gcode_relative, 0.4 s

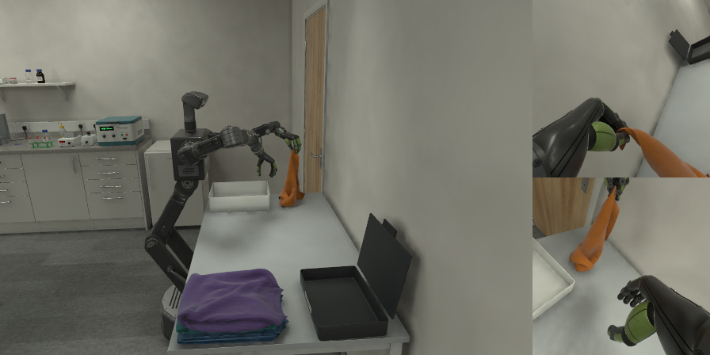R 429 -99 274, -14 -1 -99, 97 22 -14, 48, tips 15 15 125, 21 78 126, 4 78 125, -12 79 122, -27 81 109. L 626 126 342, 31 -27 -91, -69 60 -41, 0, tips 15 -40 126, 22 -53 126, 4 -49 127, -13 -47 122, -27 -48 109. Base. Camera 354 -2020 852, 4 95 -30, 100 -5 -2

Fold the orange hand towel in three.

T1 G91 G1 X0.0 Y0.0 Z0.0 A0.0 B0.0 C0.0 S48.1
T2 G91 G1 X-2.8 Y-2.2 Z7.7 A-0.5 B-0.5 C0.0 S0.6
